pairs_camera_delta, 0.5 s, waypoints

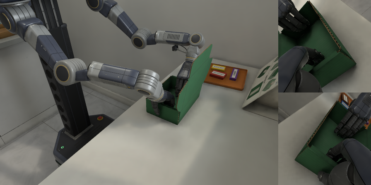R 83 79 815, 4 82 57, 55 -49 67, 4, tips 14 39 123, 21 57 124, 5 58 123, -12 58 120, -27 57 109. L 220 -18 966, 13 82 56, 58 -52 62, 96, tips 15 12 123, 21 -106 124, 4 -106 126, -13 -107 121, -28 -104 102. Base. Camera 565, -4 -82 -57

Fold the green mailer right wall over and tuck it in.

R: position x=+1 y=+1 z=+2 rotation rx=+0.1 ry=+0.0 rz=+0.0 grip=+11 thumb thumb_x=+0 thumb_y=-8 thumb_z=+1 index index_x=+0 index_y=+6 index_z=+0 middle middle_x=+0 middle_y=+6 middle_z=+1 ring ring_x=+0 ring_y=+6 ring_z=+0 little little_x=+0 little_y=+7 little_z=+0 | L: position x=+0 y=+4 z=+4 rotation rx=+1.4 ry=+0.1 rz=-0.4 thumb thumb_x=+0 thumb_y=+0 thumb_z=+0 index index_x=+0 index_y=-1 index_z=+0 middle middle_x=+0 middle_y=+3 middle_z=+0 ring ring_x=+0 ring_y=+0 ring_z=+1 little little_x=+0 little_y=+0 little_z=+0 | base forward=+0 left=+0 turn_left=+0.0
